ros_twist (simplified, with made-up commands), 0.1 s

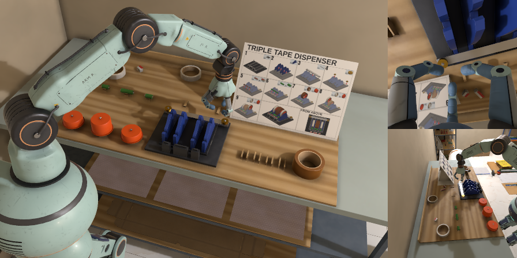R 467 -410 98, 0 0 -100, 70 71 0, 36, tips 0 -26 132, 23 13 132, -23 13 133. Base. Camera -607 -635 1035, 69 21 -69, 32 -95 3

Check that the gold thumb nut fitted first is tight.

twist: {linear: {x: -0.009, y: -0.062, z: -0.041}, angular: {x: 0.00, y: -0.01, z: 0.57}}
gripper: {position: 0.036}
thumb: {thumb_x: 0.000, thumb_y: 0.000, thumb_z: 0.000}
index: {index_x: 0.000, index_y: 0.000, index_z: 0.000}
middle: {middle_x: 0.000, middle_y: 0.000, middle_z: 0.000}
cmd_vel: {linear: {x: 0.000, y: 0.000}, angular: {z: 0.00}}
